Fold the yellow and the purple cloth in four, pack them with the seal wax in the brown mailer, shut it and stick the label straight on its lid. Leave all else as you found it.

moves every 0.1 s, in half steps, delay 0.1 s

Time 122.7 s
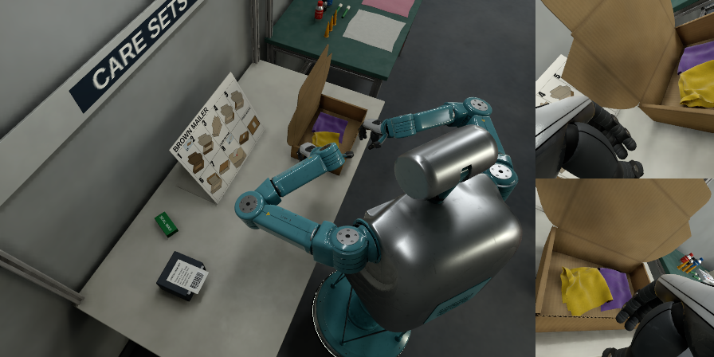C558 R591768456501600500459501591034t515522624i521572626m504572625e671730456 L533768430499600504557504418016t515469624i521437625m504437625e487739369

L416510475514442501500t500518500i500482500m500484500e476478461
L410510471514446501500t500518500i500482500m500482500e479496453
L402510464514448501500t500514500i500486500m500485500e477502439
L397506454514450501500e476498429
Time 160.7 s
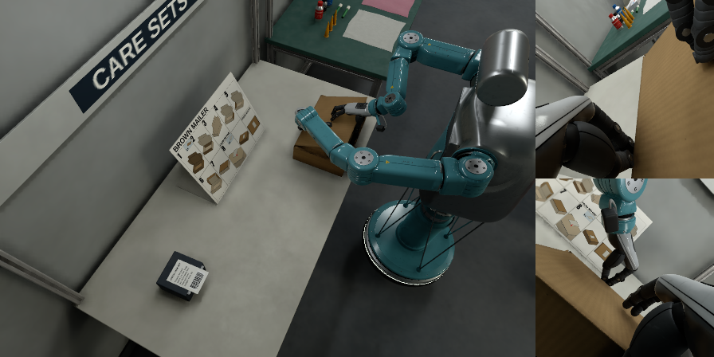C558 R576776485479597510413477543089t515494624i521599626m504599625e633726538 L534790492499600506515506401000t513455623i522452625m509448626e573732405

R498512502502500504500
R502524500504500506500 Li497520490
R504526500502500500500
R504522498498500494500
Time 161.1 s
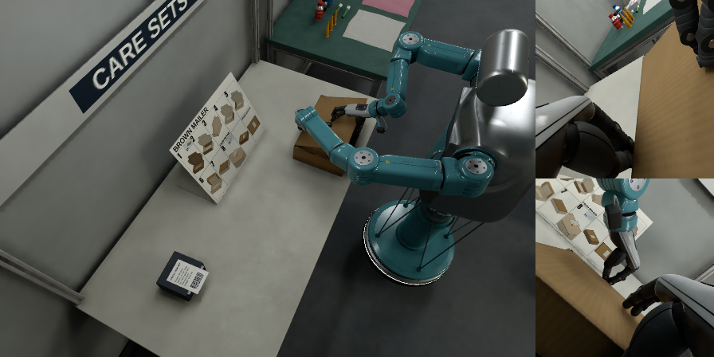C558 R576778485478597511413475542089t516495625i521599626m504599625e633727538 L534790492498600506515506401000t513455623i521452625m509448626e573732405

R508516498495502488500
R514514495493502484500t501507501
R516518493491500482500m500497501
R518520491491500482500i500496501
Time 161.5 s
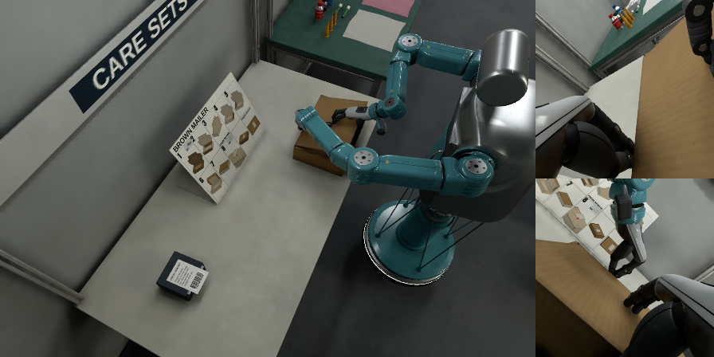C558 R578781484484598509412481543092t516496625i521602625m504603624e633729538 L534790492499600506515506401000t513455623i521453625m509448626e573732405

R516526493493500484500t500506501i500495501m500493502 Lt506475487i497518491
R514530493495500488500i500495501m500491502e502508498 Lt505476488i498515492m496511494
R508522496496500492500t499501500i500496501m501492502 Lt505474487i498516491
Rt499496499i500499500m501493501 Lt505477489i498514492m498510494
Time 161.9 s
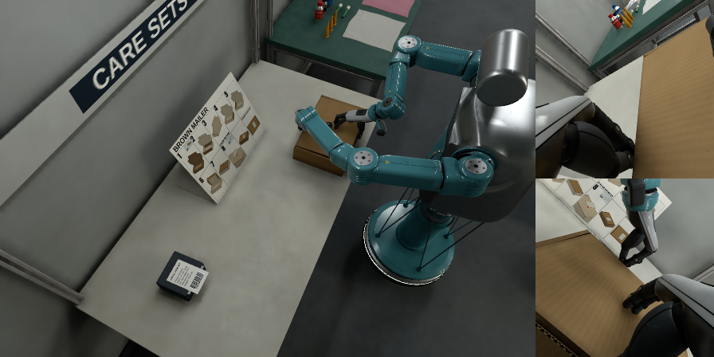C558 R581786482492600505410491544084t517501626i521599625m504602625e634731538 L534790492499600505515506401000t513455623i521453624m507449626e573732405

Rt499494499i500501500 Lt507474486i498517490m502511494
Rt499494499m501493500 Lt507479490i499514493m502509495
R504500500 L498496500t507474487i498517491m500512494
R506472508500496496500i500501500 L496462498500498500500t507474486
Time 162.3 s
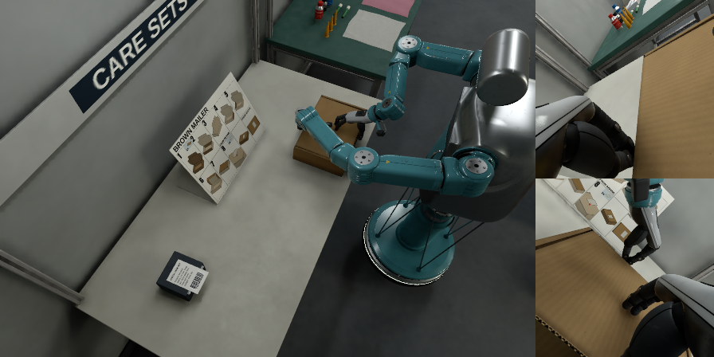C558 R582786482493600504411492544088t516496625i521599626m504600625e634731538 L534790492499600506515506401000t512454622i521453624m506448626e573732405

R509438522500488496500 L496424496502494500500
R511430545498476498500m499502500 L505416486504482504500t505488495i499508496m503506496
R514448567498466500500m499505500e569460584 L518434473508472508500t505487494i498508496m503507496
R515466579498458500500e587468589 L530460458511464509500t505485493i498510495
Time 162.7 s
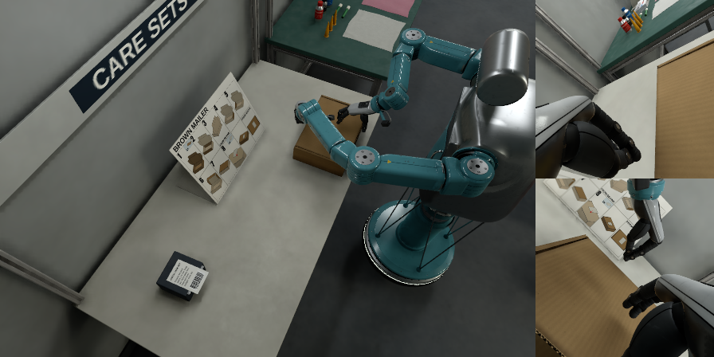C558 R584777487494600503407494536087t515495624i521600626m505595626e638726545 L534777490497600507521507403000t512451621i522455624m502450625e571726400

R513478583500456498500 L537476452513458509500t506481490i498513493m502510495e497478412
R513482589500452498500 L545482447517452509500t507479489i500515492m502511494e503502418
R516478597498448498500 L549480445519448511500t508479489
R518478605498448498500 L549480443519444513500t507478488i499515492m502512493
